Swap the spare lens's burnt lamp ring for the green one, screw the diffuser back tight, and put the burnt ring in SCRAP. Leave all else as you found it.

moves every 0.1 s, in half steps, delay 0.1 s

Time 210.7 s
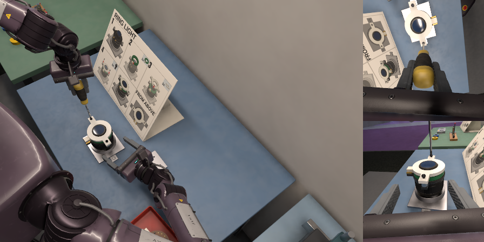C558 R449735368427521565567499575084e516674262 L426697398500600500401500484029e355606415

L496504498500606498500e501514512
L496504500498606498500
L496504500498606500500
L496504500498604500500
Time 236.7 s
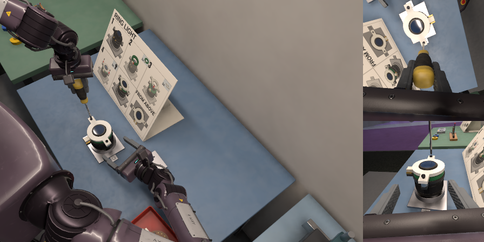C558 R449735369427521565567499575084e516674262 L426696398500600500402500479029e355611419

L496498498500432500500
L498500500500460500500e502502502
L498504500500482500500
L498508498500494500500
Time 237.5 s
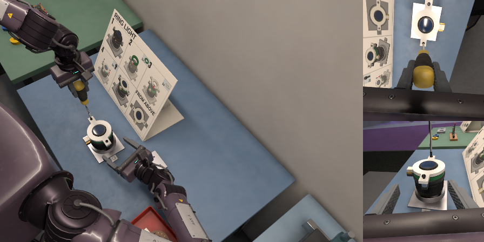C558 R449735368427521565567499575084e516674262 L426698397500600501421500438029e356611419

hold
L498510500498528500500
L496510500500558500500
L496510500500570498500e498494496
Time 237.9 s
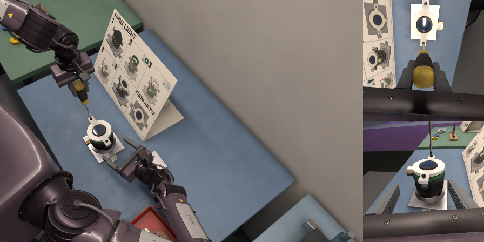C558 R449736368427521565567499575084e516674262 L426698398500600500410500456029e356611419

L496510500500566498500
L496510500500542500500
hold
hold
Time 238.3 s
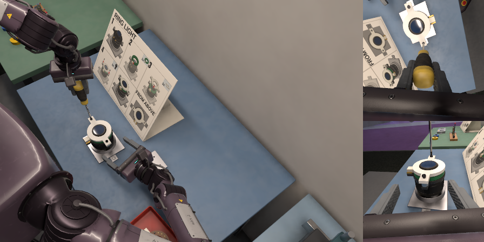C558 R449735368427521565567499575084e516674263 L426698398500600501401500485029e356610418

hold
L496510500500530498500
L496510500500560498500
L496510500500570500500e500496496
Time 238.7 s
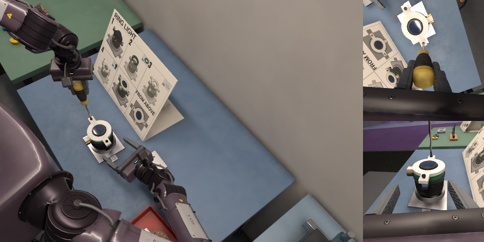C558 R449735368427521565567499575084e516674262 L426698398500600501400500500029e356610418

L498510500500566500500e501492494
L498510500500542500500
hold
hold
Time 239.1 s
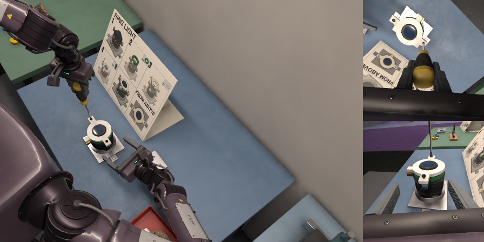C558 R449735368427521565567499575084e516674262 L426698398500600501407499537029e356608416

L494512499498530498500
L494512499498560498500
L496512500500570500500
L496512500500566500500e502494496
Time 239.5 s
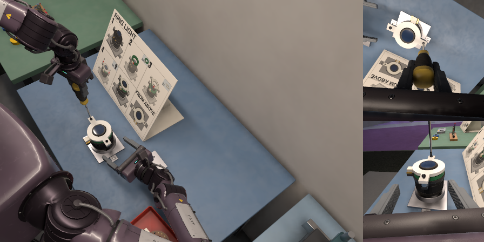C558 R449735368427521565567499575084e516674262 L426698398500600500421500561029e355608416

L496512500500540500500
L496512500500516500500
hold
hold
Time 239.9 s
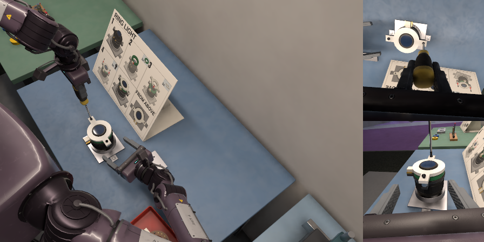C558 R449735368427521565567499575084e516674263 L426698397500600501438500579029e355606415

L496510500498530498500
L496510500498558498500
L496510498500570500500
L498510498500566500500e507512511
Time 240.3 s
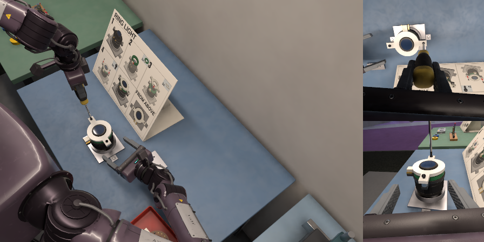C558 R449735368427521565567499575084e516674263 L426698398500600500468500595029e355606415

L498510498500542500500
L496510500
hold
hold
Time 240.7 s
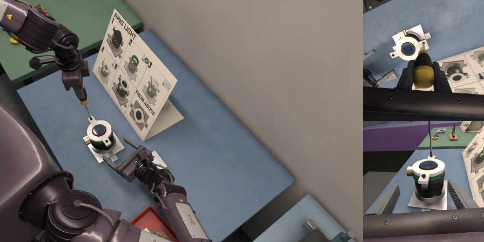C558 R449735368427521565567499575084e516674262 L426698397500600500485500599029e355607416

L498512500498512498500
L498512500498522500500
L498512500500526500500
L496512500500524498500
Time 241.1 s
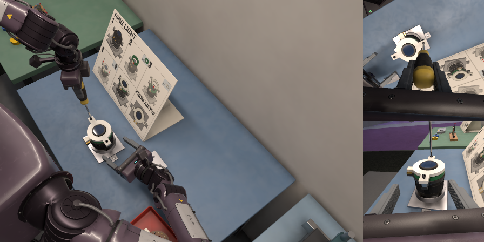C558 R449735368427521565567499575084e516674262 L426698397500600500496500600029e356607415

L496512500500516498500
hold
hold
L498512500500514500500
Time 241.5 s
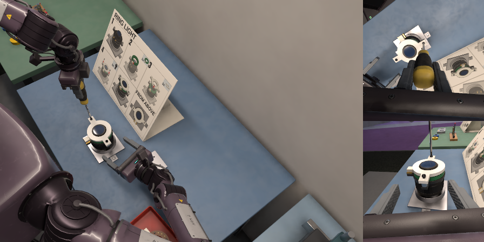C558 R449735368427521565567499575084e516674262 L426698397500600500502500600029e355607415

L498510500500524500500
L496510500500526498500
L496510500500524498500
L496510500498516498500
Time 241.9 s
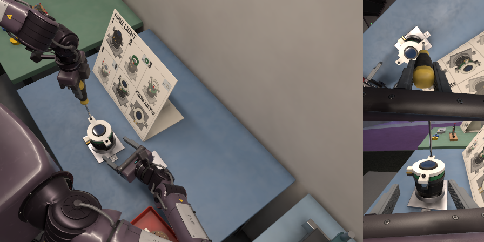C558 R449735368427521565567499575084e516674262 L426698397500600500515500599029e355607415

hold
L498510500
hold
hold
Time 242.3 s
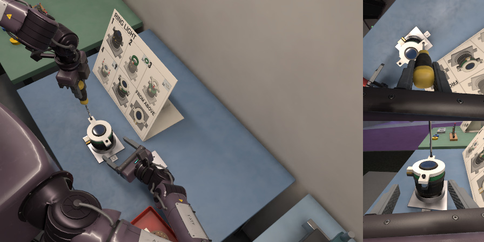C558 R449735368427521565567499575084e516674262 L426698398500600500519500598029e355607415

L498510500500510498500
L498512500500520498500
L498512500500526498500
L498512500500526498500e502496498
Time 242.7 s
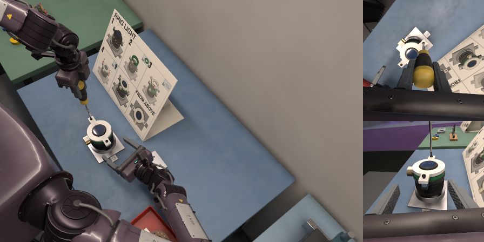C558 R449735368427521565567499575084e516674262 L426698397500600500526500596029e355607415

L498512500500520498500
L498512500500512498500
hold
hold
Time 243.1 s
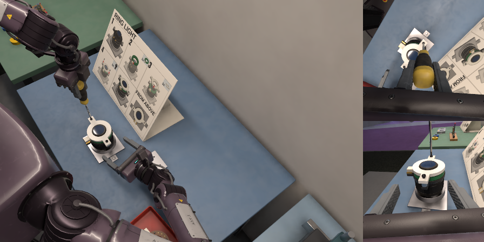C558 R449735368427521565567499575084e516674263 L426698397500600500535500593029e355606414

L498510500500514498500
L496510500500524498500
L496510500500528498500e501512510
L496510500500526498500e502520518
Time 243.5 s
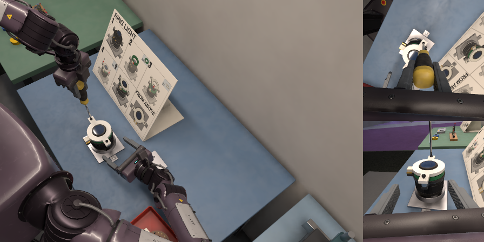C558 R449735368427521565567499575084e516674263 L426698397500600500544500590029e355605414

L498510500500518498500
hold
hold
L498506500500502498500
L496500500500500498500
